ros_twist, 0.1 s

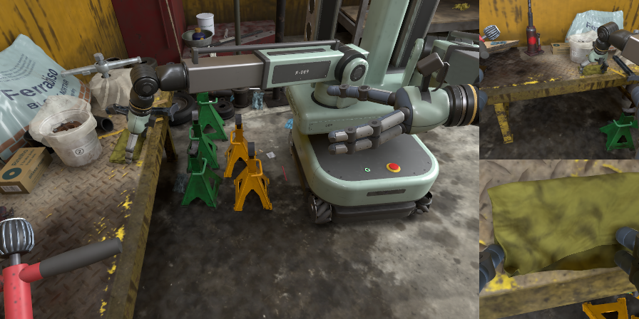R 216 -839 472, -11 -38 -92, -99 13 7, 100, tips 0 -59 146, 12 58 147, -12 58 147. L 540 -370 759, -27 -95 -18, -96 28 0, 126, tips 0 75 145, 12 -74 147, -12 -74 147. Camera 916 -546 1024, -73 3 -68, 8 100 -4

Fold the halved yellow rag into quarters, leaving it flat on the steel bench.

right_twist: {linear: {x: -0.005, y: 0.000, z: -0.011}, angular: {x: -0.01, y: -0.05, z: 0.00}}
right_gripper: {position: 0.100}
right_thumb: {thumb_x: 0.000, thumb_y: 0.000, thumb_z: 0.000}
right_index: {index_x: 0.000, index_y: 0.000, index_z: 0.000}
right_middle: {middle_x: 0.000, middle_y: 0.000, middle_z: 0.000}
left_twist: {linear: {x: 0.000, y: 0.000, z: 0.000}, angular: {x: 0.00, y: 0.00, z: 0.00}}
left_gripper: {position: 0.126}
left_thumb: {thumb_x: 0.000, thumb_y: 0.000, thumb_z: 0.000}
left_index: {index_x: 0.000, index_y: 0.000, index_z: 0.000}
left_middle: {middle_x: 0.000, middle_y: 0.000, middle_z: 0.000}
